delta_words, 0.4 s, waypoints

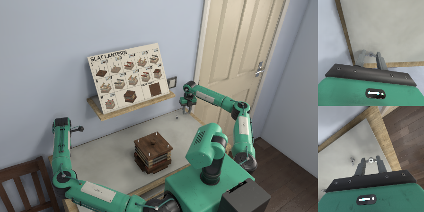R 241 1083 1461, 0 100 0, 97 0 23, 33. L -474 1084 1037, 0 100 -1, 34 0 -94, 33. Base. Camera 1139, 2 58 82, 100 -4 0

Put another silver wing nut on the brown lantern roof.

R left 33 up 63 near 146 tipaway 1 ccw 8 tipleft 1 close 33 L right 136 up 61 near 60 tipaway 1 ccw 25 tipright 1 close 33 B500500500
